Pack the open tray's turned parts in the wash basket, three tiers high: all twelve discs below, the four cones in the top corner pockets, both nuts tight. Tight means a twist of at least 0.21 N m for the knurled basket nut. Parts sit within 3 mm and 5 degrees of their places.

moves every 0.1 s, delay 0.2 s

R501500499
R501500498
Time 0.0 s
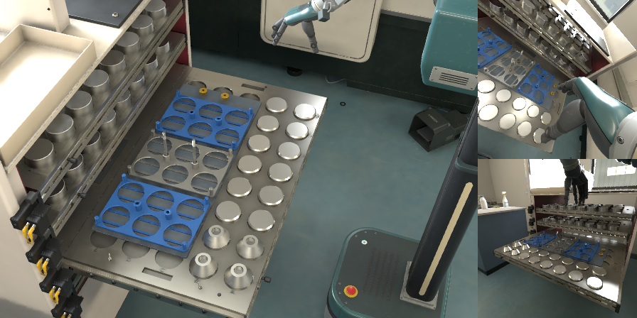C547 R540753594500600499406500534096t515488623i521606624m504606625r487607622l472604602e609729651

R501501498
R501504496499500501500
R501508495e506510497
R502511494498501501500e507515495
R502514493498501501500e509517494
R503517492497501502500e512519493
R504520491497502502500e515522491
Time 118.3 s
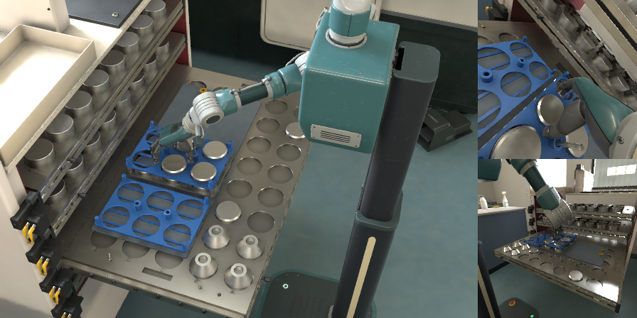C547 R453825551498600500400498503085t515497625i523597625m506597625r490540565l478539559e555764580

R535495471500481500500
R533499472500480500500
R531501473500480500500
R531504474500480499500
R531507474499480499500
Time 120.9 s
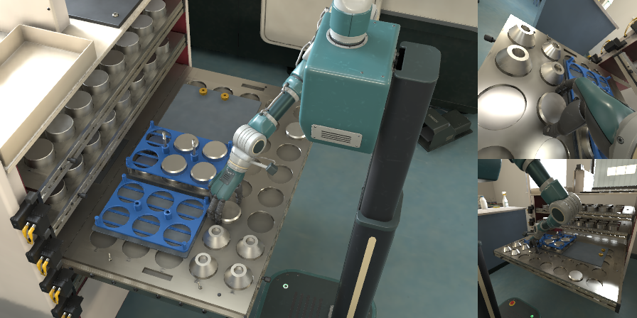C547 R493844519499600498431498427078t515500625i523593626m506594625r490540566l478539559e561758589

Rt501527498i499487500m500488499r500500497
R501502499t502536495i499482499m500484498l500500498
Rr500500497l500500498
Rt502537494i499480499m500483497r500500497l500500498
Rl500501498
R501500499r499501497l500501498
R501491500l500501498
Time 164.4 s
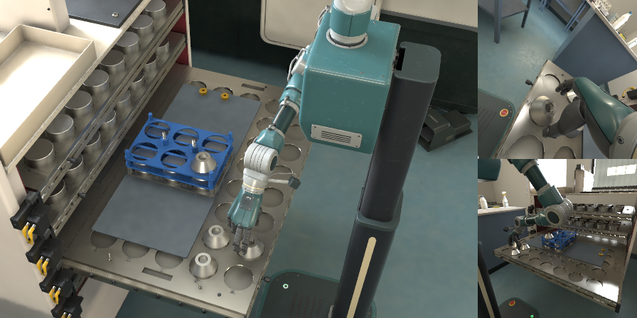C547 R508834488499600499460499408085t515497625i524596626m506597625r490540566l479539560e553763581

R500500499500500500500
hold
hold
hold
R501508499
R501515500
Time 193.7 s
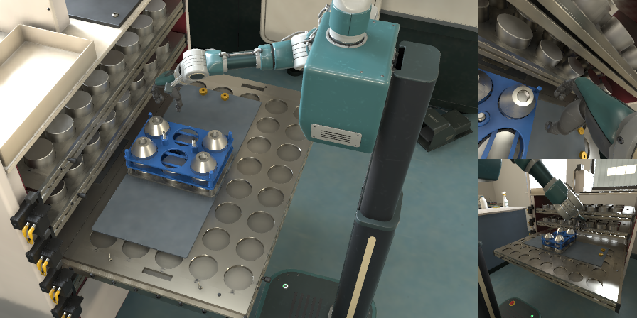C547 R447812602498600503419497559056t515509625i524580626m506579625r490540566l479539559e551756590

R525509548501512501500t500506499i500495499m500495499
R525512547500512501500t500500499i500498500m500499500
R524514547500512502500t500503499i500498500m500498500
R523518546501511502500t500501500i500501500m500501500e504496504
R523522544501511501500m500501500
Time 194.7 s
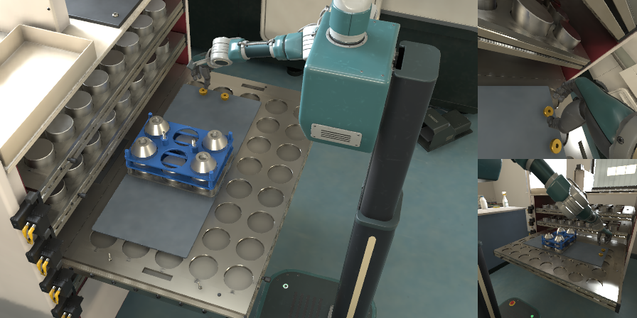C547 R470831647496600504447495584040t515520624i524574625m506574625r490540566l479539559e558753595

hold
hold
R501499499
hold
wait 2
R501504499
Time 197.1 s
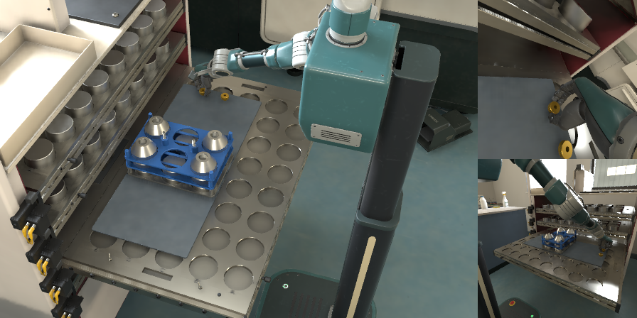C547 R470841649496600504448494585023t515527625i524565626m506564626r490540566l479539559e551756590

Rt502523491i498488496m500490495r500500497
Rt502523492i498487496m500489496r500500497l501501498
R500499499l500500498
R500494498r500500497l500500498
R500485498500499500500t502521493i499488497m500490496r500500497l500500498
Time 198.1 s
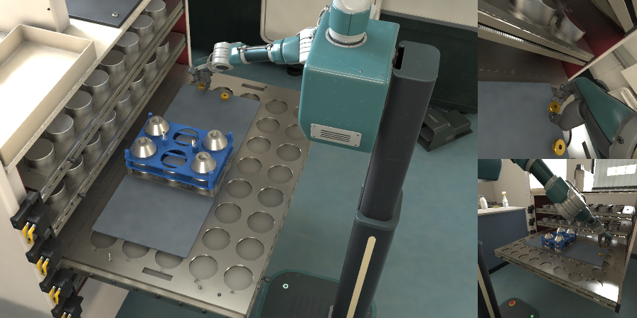C547 R470833646496600504444494583020t515529624i524564625m506563625r491540558l479540553e557754594

R487473455500482500500t502515496
R487477455500481500500i499492498r500501499l500501499
R487480456500481500500r500501499
R487483456499481500500t501514496r500502499
R487485456499481500500
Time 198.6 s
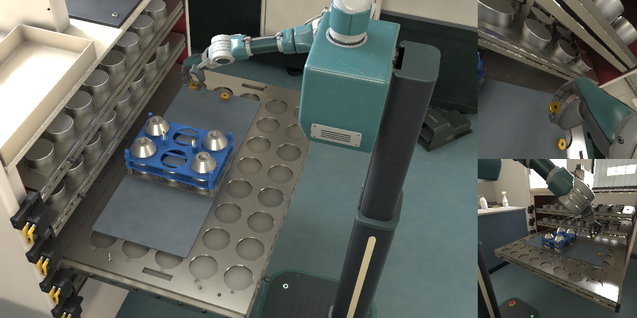C547 R464817626495600504422493562020t515529624i524564625m506563625r490542557l478542551e566748599

R487486456500481500500
R487488456500481500500
R487489455500481500500t501513496i499493498
R487490453499481500500
R486491451499481500500
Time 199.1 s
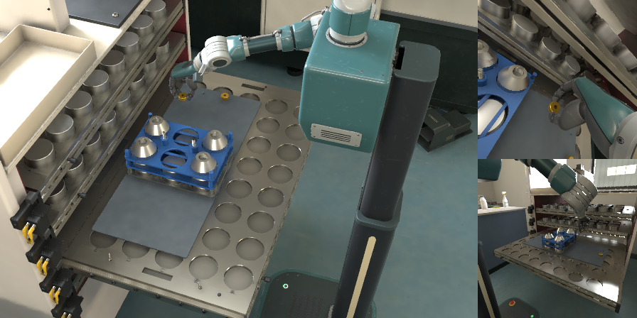C547 R456810604494600502406493533020t515529624i524564625m506563625r490543556l478542551e564745601

R485493449500482500500t502514496
R486494450500483501500t502515496i498492498
R487496453500486501500t502516496e481505494
R490500463500490500500
R493504474500493500500m500493497
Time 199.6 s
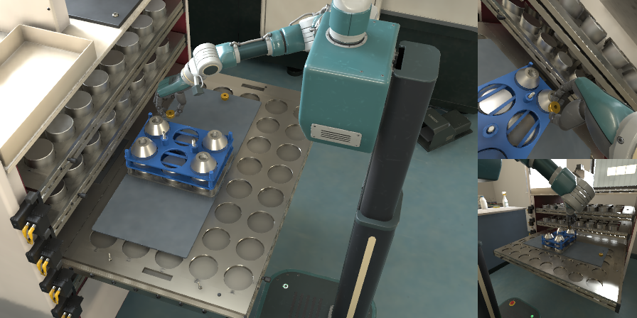C547 R449806579493600500400493500020t515529624i524564625m506563625r490543556l478542551e556747600

R496505486500496500500t501514496
R499503493t501513497m500494498
Rt501512497i499493498m500495498
R501499499499500500500t501511497
hold
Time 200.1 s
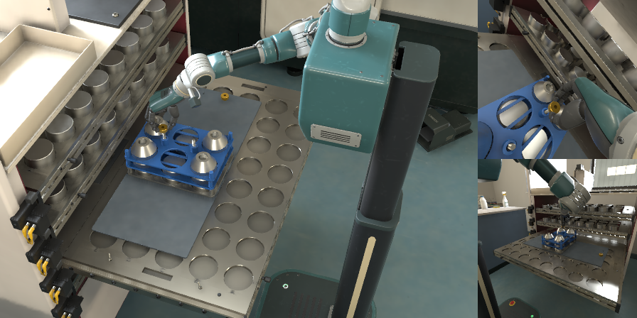C547 R445807567493600500401493489020t515529624i523564625m506563625r490543556l478542551e551749597

Rt501510497i500494498m500496498
hold
Rt501511497m500496499
Rt501514496i498493498m500495498
Rt502516496i498492498m500493498
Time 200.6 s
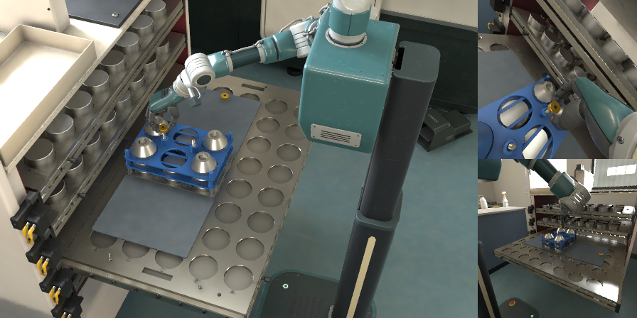C547 R445807567493600499401493489021t515528624i524564625m506563625r490543556l478542551e551749597

hold
R501500499
R501501500t502515496
R501502500t501513497i499492498m500494498
R501502499t501511497i499493498m500495498
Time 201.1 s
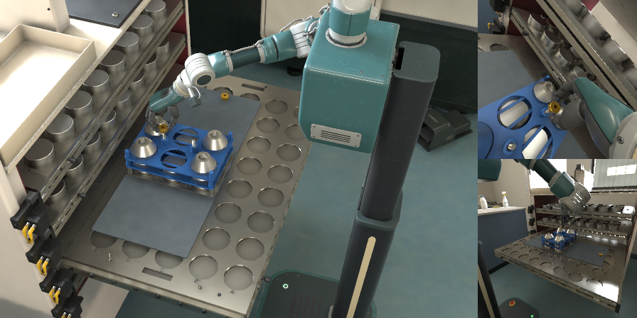C547 R445807567493600499401493489020t515529624i524564625m506564625r490543556l478542551e551749597

R501502498t501510497i499494498
R501502499t501509497i499495498m499496498
R501502499t501509498m500497499
R501503499t501511497m500496498
Rt502516496i499492498m500494498
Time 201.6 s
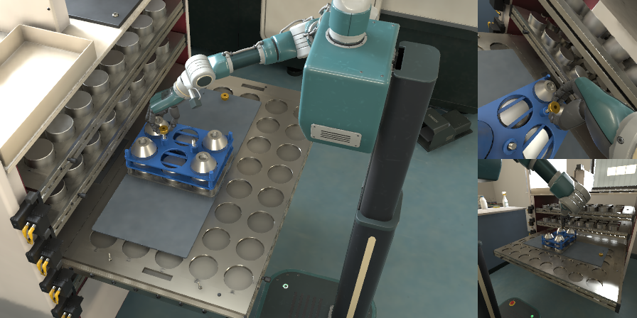C547 R445809568493600499401493489021t515528624i524564625m506563625r490543556l478542551e551750597

R501501499t502518495i498491498m500493497
Rt502519494i498490497m499492497
Rt502517495
Rt502516495i499490497
Rt502515496m500493498
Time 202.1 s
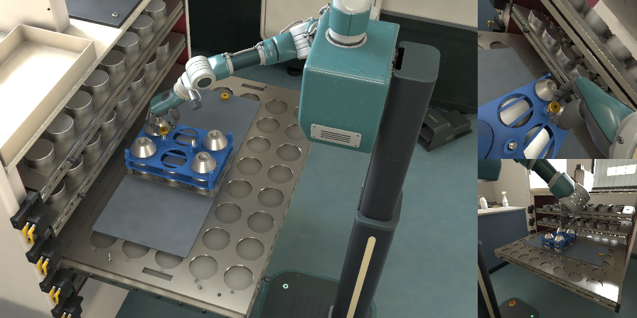C547 R445810568493600499401493489020t515529624i524564625m506563625r490543556l478542551e551750596

Ri499491498
R500502498t501514496i498492498m500494498
R500506498t501513497
R501508498t501511497i499493498m500495498
R501507498t501510497m501496498
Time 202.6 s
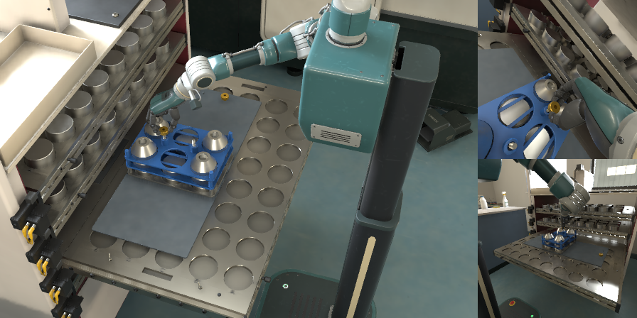C547 R445810568493600499401493489020t515529624i524564626m506563625r490543556l478542551e551750596

R501505498500506500500i499494498
R501502498500516500500t501509498
R501500497501528500500t502511497
R501500497501540500500t503514497i499492498m499493498
R501500497500548500500t504516496
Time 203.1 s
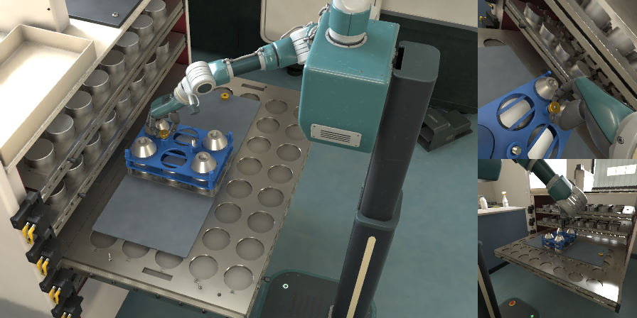C547 R445813567493600499400493499021t514528624i524564625m507564625r490543556l478542551e551754593

R501500497500551500500m499492497
R500500498500552500500t504515496m500492497e476523446
R500500498500552500500t504512497m500493498
R500501498500552500500t503511497i498493498m500494498e461505459
R500501498500552500500t503510497i498494498m500495498e456497466
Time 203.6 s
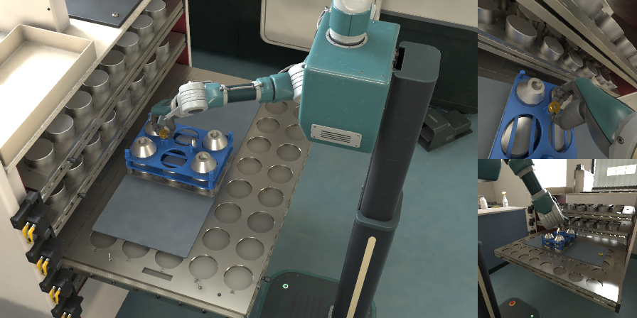C547 R445813567495600503430494571020t514529624i524564625m506564625r490543556l478542551e547769569

R500500498501547499500t501505499i499497499m500497499
R500500498501537499500t500501500i501500500m500500501
R501500498500518500500t500499500i501501500m500501500
R501499498500493500500t501499500i500502500m500501500
R502498499501470500500t501498500i500502500m500501499
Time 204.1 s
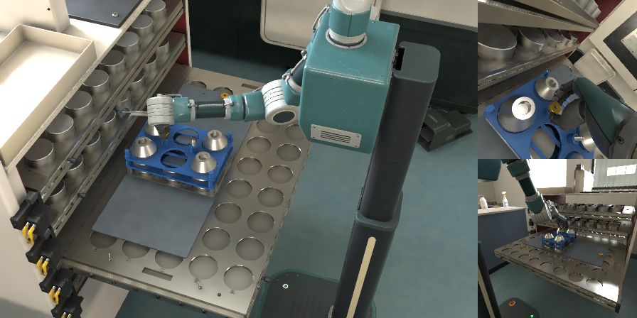C547 R445813567499600505504495600022t514528624i524564625m506564626r490543556l478542551e528769551

R502498500501453500500t500497500i500502500m500502500e538503542
R501498499501444500500t500496500i500504500m500505499r500498504l500498503
R501498499500441500500r500499503l500499503
R501499499500441500500r500498507l501498506e534478560
R501499500500441500500r500500504l500500504
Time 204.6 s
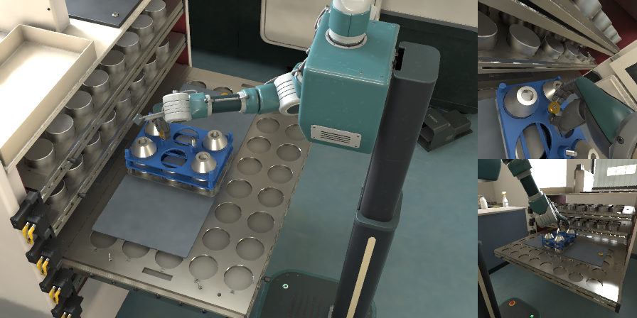C547 R445813567496600505452494588029t514525624i524568626m506568626r490543556l478542551e541769564

R501499500500444500500m500499500r500500504l500500503
R500498500499449501500r500500502l500500502
R500498501499453500500r500500502
R500498502499459500500
R499498502499464500500r500499501l501500501
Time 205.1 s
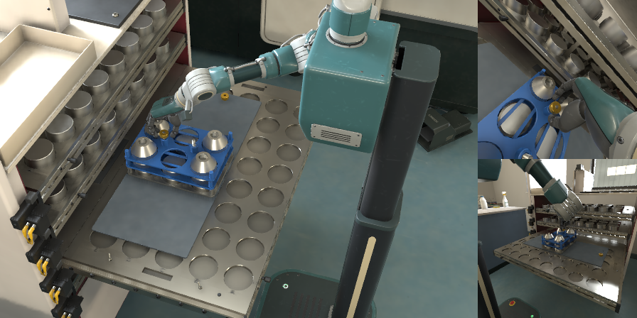C547 R446813567494600501400494506033t514523624i524570626m506570625r490542563l478540557e551755592

R499498501499466500500r500499501
R499498502499466500500l500499501
R499498501499465500500r500499501l500499501
R498498499499464500500
R498498498499460500500i499499500m500501500
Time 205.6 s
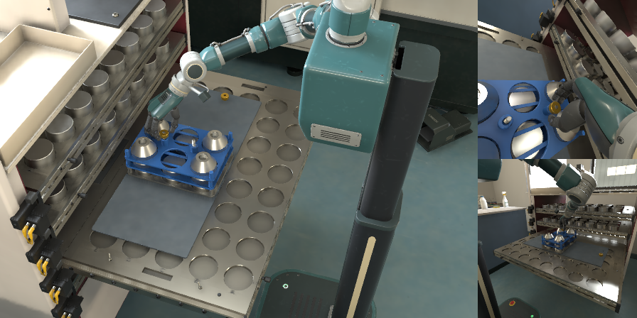C547 R446813568495600498418495443032t514523624i524570626m506570625r490541565l479540559e542740602

R499499498500452500500t501506499i499496499m500498499r500500499l500500499
R499499498500448500500t501503500i500496500m500498500r500501500l501500500
R500500498500454500500t500504500i500495500m500496501
R500500499500471500500t500498501r500500501
R501500500501497500500i500497500m500496500
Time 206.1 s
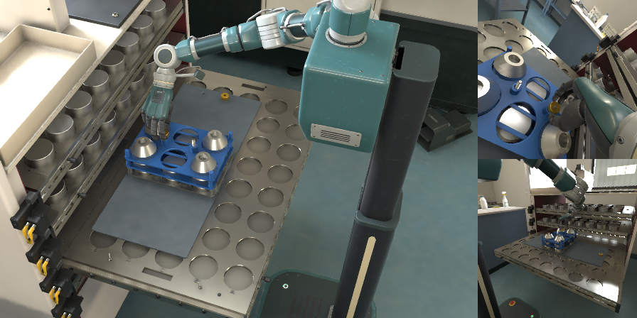C547 R445813568498600495481494402027t515526624i524567625m506569624r490540565l479539559e524740593

R502500500501522499500t500509498i499496499m500497498r500500499l500500499e522503515
R504501501501543499500t502520494i499491497m500493496r500500497l500500498
R503500500500552500500t503528490i498487495m500490495l500500497
R502499499500549501500t505527490i498485495m500489496r500500497
R501499498500543500500t505527489i497484494m500488495r500500497l501500497
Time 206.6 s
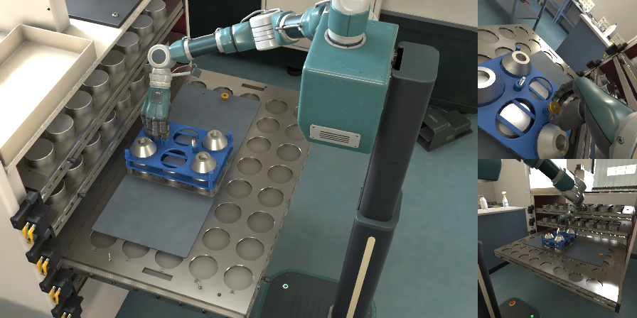C547 R445814568498600495475495403021t514528624i524564625m506564624r490540565l479539559e526740595

R501499498500539500500t506526490r500500497
R502499498500536501500t505525491i497485495m499489496r500500497l501501498
R502499497500533501500t505523492i498486495m499490496r500500497l500500498e518506500
R502499497500532501500t504520493i498487496m500492497l500500498
R501499496500534501500t504517494i498488496m500493497r500501497l500500498
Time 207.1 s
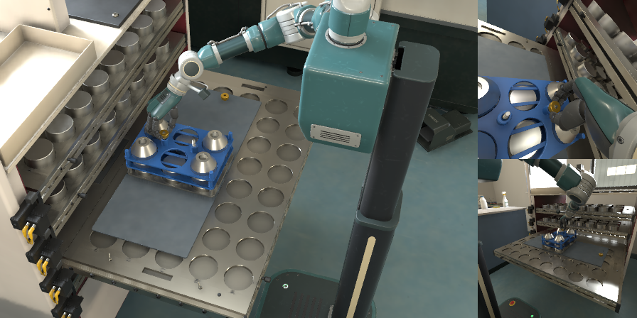C547 R445814568495600497415494447019t514530623i523564625m506563624r490540560l479539555e543740602

R501499496500539501500t504516495
R501499497500543501500t504515496i499489497m500494498l500501499
R500499497501549500500r499501499
R500499497501555500500l500501499
R500499497501559501500t504514496i498490497r499501499l500501499
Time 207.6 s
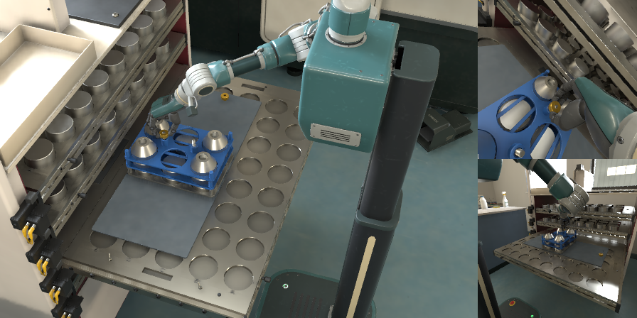C547 R445813567493600500401494509020t514530623i524565625m505564624r491541557l479540552e551753593

R499499497501561501500r500502499e469528439
R499499498500561500500l500501500
R499499498500560500500
R499499498501552500500t504516495
R499499498501541500500
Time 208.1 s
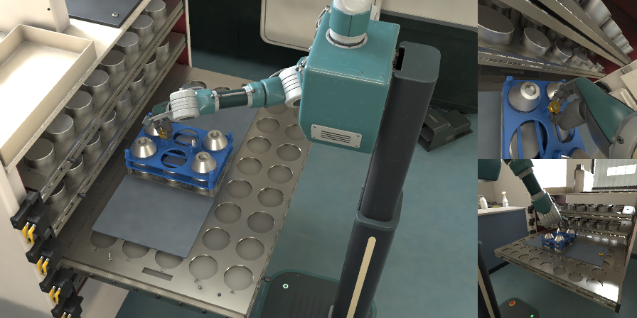C547 R445814567496600504455495589020t515529624i524564625m506563624r490543556l478541551e540769565

R500499498501525500500
R500499498501511500500t504517495i498489496m500494497e487495494
hold
R500499499500501500500i498488496
Rt503513496i498491497m500495498
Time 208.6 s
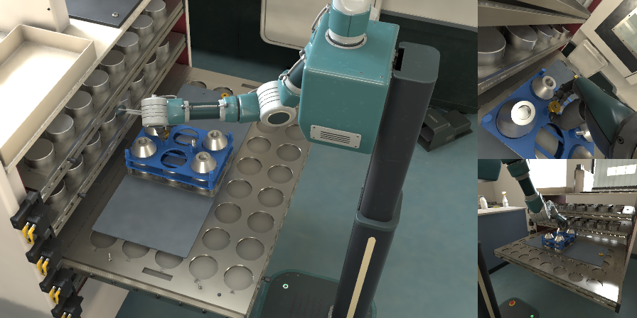C547 R445814567499600505514495599020t515529624i524565625m506563624r490543556l478542551e526768549

Rt501506498i499496499m500498499
R499498498500499500500t500499500i500501500m500501500
R499498498500491500500
R500497498500480500500t500498500i500501500m500501500
R501498499501465500500t500498500i500502500m500501500
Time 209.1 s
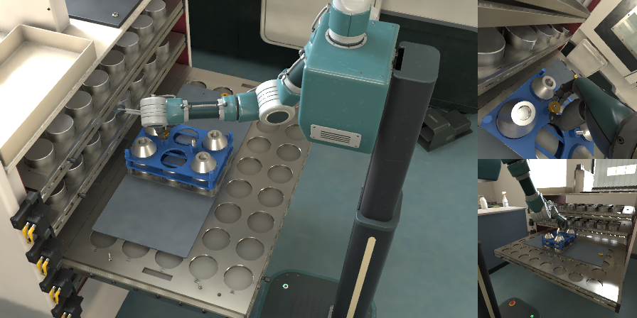C547 R445813567500600505513495599023t515528624i524566625m506565624r490543556l478542551e525768550

R501498499501451500500t500497500i500503500m500502500e540502544
R502498499501442500500
R503499500500440500500i500501500
R502499500500440500500e534476560
R501499500500441500500t500499500m500501500r500498504l501498502
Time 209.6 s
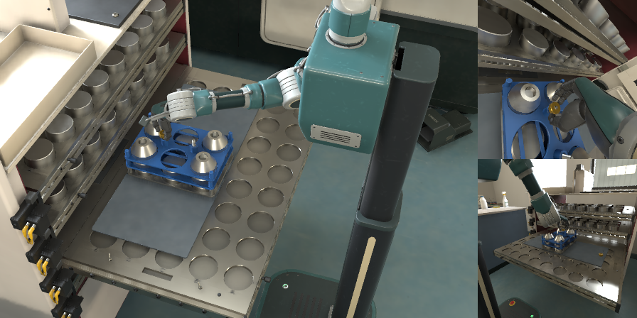C547 R445813567496600505440494580029t515525624i524569625m506568624r490543556l478542551e541769566

R501499500499445501500i500501500l501498503
R501500500499450500500r500499504
R500499501499455500500m500501501r500500504l500499505
R499498502499460500500
R500498502499465500500t500499501r500500503
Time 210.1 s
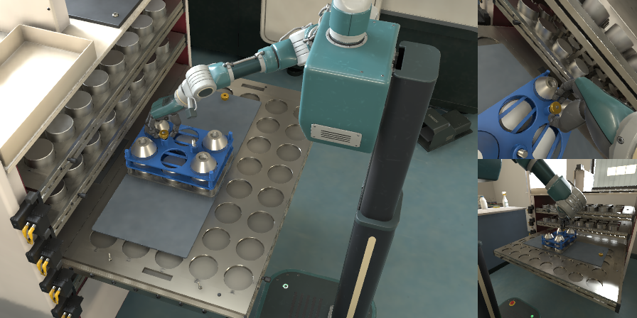C547 R446813567494600501400494494030t515524624i524570625m506569624r490541560l479540554e551753593

R500498502499468500500m501501500r500500502l500500502
R499499501499467500500r500500502
R499498501499465500500
R498498499499464500500r500499501l501500501
R499498499500460500500t500503499m500499500r500499501
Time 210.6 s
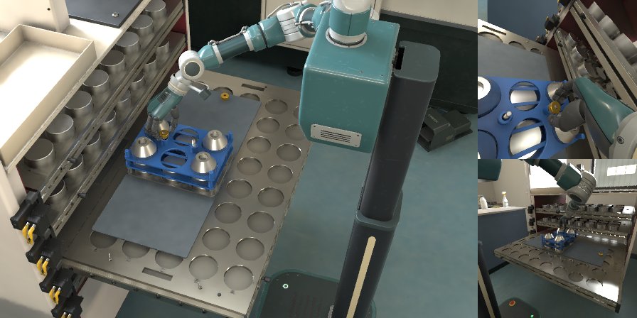C547 R445813568495600497422494437032t515523625i524570625m507570625r490541564l478539559e542739602

R499500498500451500500t501507499i499497500m499497500r500499500l501500499
R499500498500448500500t500505500i500496500r500500501l500500501
R499500498500456500500i500495500m500495500l500500501
R501500498500474500500t499498500i500495500m500495500l500500501
R502500499500500499500t500509498i499497499m500497499r500500499l500500499
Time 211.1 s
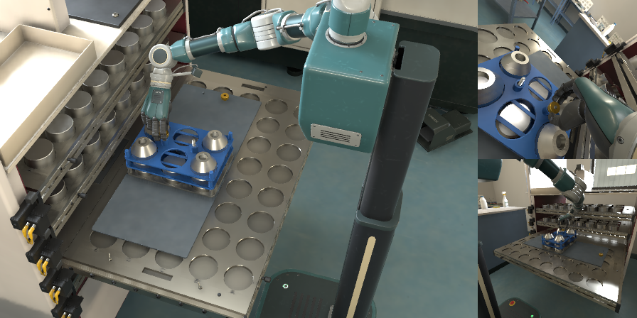C547 R445813568498600494490494401026t515527624i524567625m506568625r490540566l479539559e523740593

R502500500501524499500t501523493i499492497m500493496r500500497l500500497e523502516
R502501500501544499500t503533487i498488495m500489494l501500497
R502500498500551500500t504528489i498486495r500500497
R502499498500547501500t505528489i498485495m499488495r500500497l501501497
R502499498500541501500t506527490
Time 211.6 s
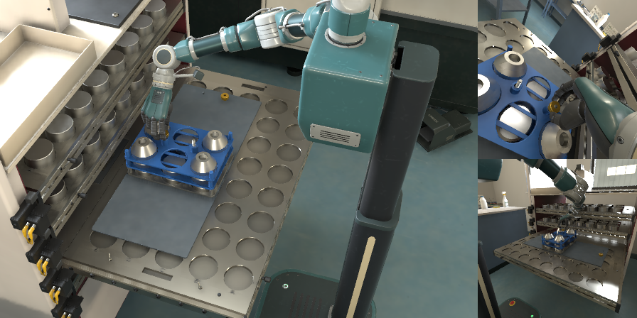C547 R445814568498600495463495407019t513530624i524565625m506563624r490540563l479539557e526740595

R502500497500538501500t506525491m499489496r500500497l500500498
R502500497500535501500t506523492i498487496r500500497l500500498
R502499497500533501500t505521493i498488497m500491497l500500498
R501500496500532500500t505520494i498489497m500492497r500501497l500501498e516516493
R501500496500534500500t505517495i498490497m500493497l500501498e517528483
